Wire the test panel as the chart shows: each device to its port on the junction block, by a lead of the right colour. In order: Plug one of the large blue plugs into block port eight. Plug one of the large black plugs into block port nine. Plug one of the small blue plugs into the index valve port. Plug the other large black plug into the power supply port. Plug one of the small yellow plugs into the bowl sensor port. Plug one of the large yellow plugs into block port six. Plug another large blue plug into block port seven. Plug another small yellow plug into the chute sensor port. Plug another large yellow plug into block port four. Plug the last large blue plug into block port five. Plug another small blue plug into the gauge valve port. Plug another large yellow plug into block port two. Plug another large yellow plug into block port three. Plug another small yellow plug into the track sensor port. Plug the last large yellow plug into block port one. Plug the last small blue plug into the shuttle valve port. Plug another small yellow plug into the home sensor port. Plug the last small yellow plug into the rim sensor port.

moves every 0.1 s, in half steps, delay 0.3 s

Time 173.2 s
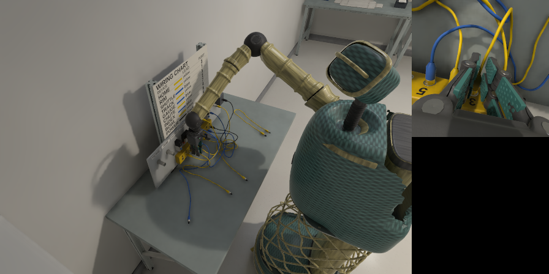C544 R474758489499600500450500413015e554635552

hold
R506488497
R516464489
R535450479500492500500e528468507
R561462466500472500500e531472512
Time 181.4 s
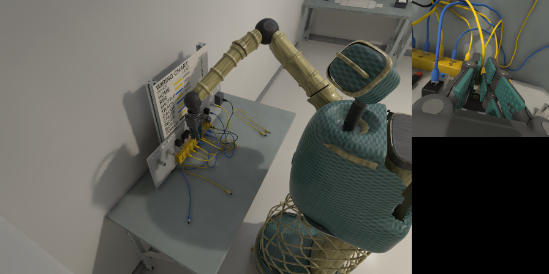C544 R476729490500600500450500413010e565619552

R488494492500502500500
R487496494
R490498500
R493502503
R493506505
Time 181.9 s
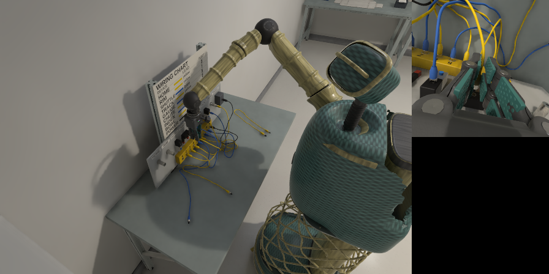C544 R474729489500600500450500413010e564619551

R493504503
R493500503e497510505
R491500506
R487498507
R485500507
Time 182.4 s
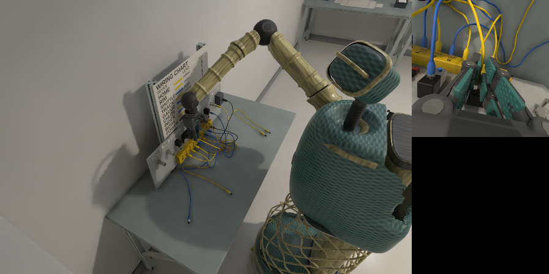C544 R472729490500600500450500414010e563620550

R485500507
hold
hold
hold
R498500500
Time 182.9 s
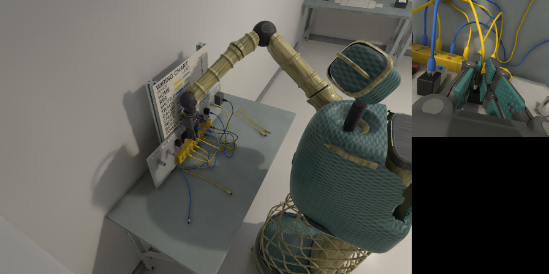C544 R470729491501600500450500414010e562622551

R500498500
R502498498
hold
hold
R502498498500500500517
hold
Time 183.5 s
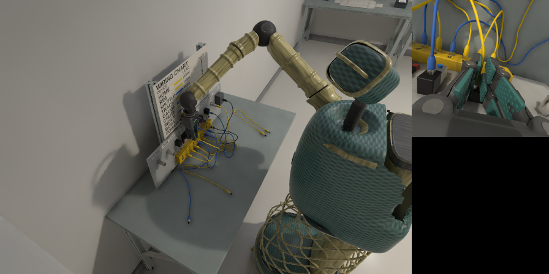C544 R470729491500600500450500414010e563621551

hold
R500500500
hold
R500498500
R507484497
R518460488
R546452487500488500500e538474515
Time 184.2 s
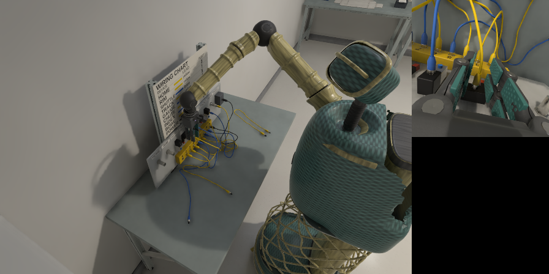C544 R470729491500600500450500414027e563621550

R580468495500468500500e558482538
R598490514500450502503e570496558
R596506534500438502500e575514571
R588512546500430502500e576528577
R585516551500426500500e578536577
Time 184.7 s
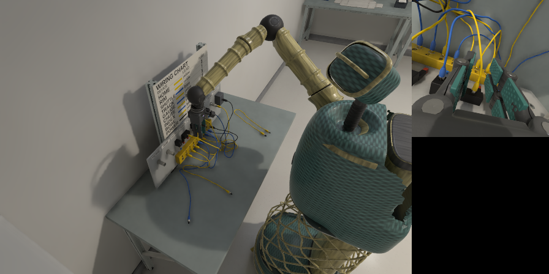C544 R483721489499600500464500407027e571616554

R583516551500426500500e582540574
R583516551498428502500e585546569
R583520549498428502504e588548566
R583524551500428500500e589552562
R583528549500428500500e591556558
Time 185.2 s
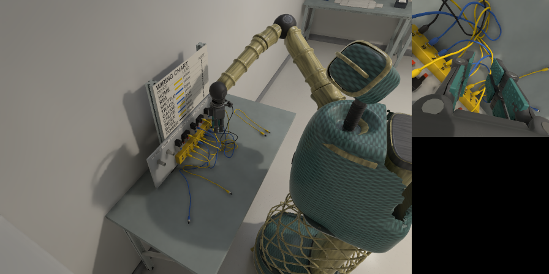C544 R506725502497600499528500404030e592623573

R583532549498428500500e596560555
R585536549498428500500e599562548
R583538549498428500500e600564542
R583538549498428500504e603566535
R583538549498428500500e605566528
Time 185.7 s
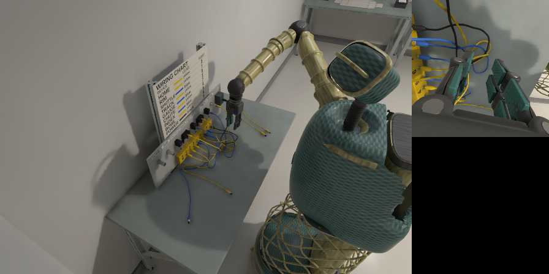C544 R529732516497600496582500442034e617638590

R583542549498428500504e606570522
R583544549498428498500e603572515
R583548549498428498500e604574508
R583552549500428498500e602576503
R573548543500438498500
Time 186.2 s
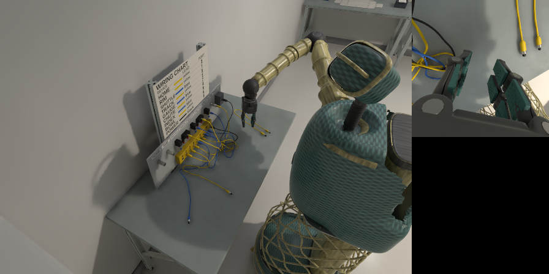C544 R551743529500600492600501506040e646656599

R557538534500450498500
R535522522500468498503
R514510509502486498500
hold
hold
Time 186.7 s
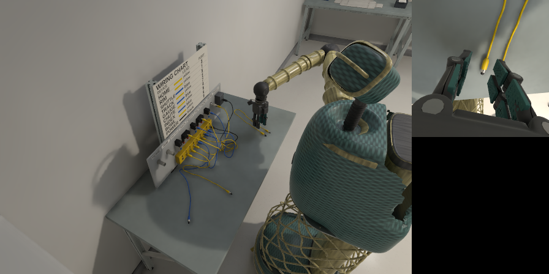C544 R570754541505600492581501558040e672675599

hold
hold
hold
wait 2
R503524504500500502486
R504548509500502500481
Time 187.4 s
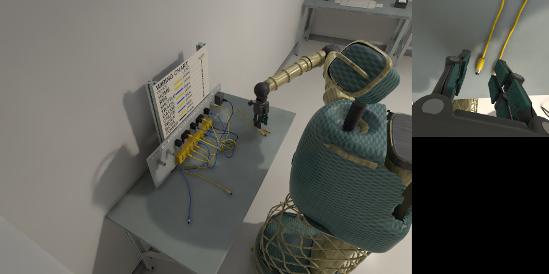C544 R571755542506600493579499561043e674677599

R504554509
R501544504
R502530500500500502500
R502520498
R502516498
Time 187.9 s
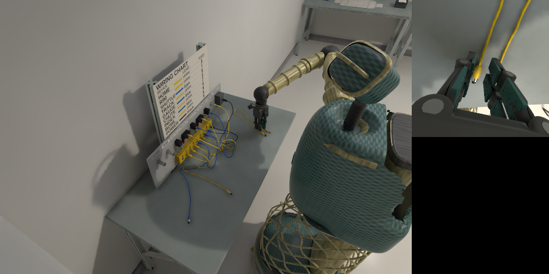C544 R571764543507600493580499560024e673678599

R500518498
R500516498
R502512498
R502506498
hold
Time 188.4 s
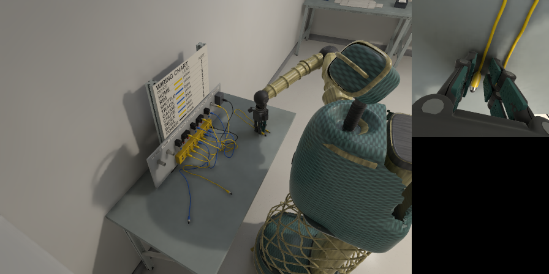C544 R572770543506600492580500560024e672679599

R502506498498500498490
R502506498498500498490
R502506498500500498490
R500506498500500500493
R500506498498500500493
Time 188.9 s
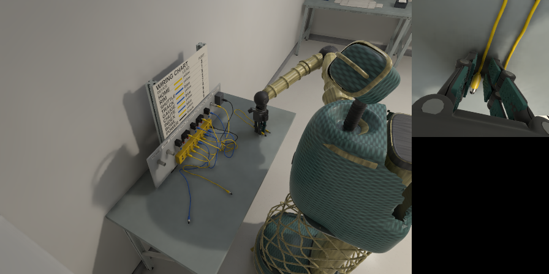C544 R572771543506600493580500560016e672679600

R500506500498500500493
hold
hold
R500474498
R497444493500504500500
R482430471500522498500
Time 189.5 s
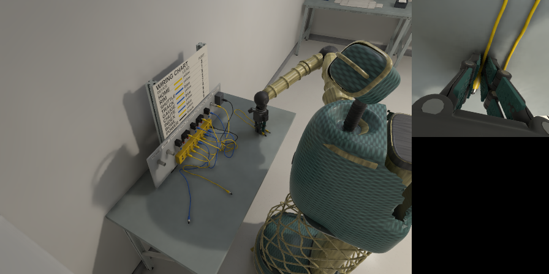C544 R572771543506600493580500560013e672679600

R465436444500540498500e445456509
R446458423500556498500
R440478412500566500500
R439488406500572500500e370438501
R439490404498574500500e368446493
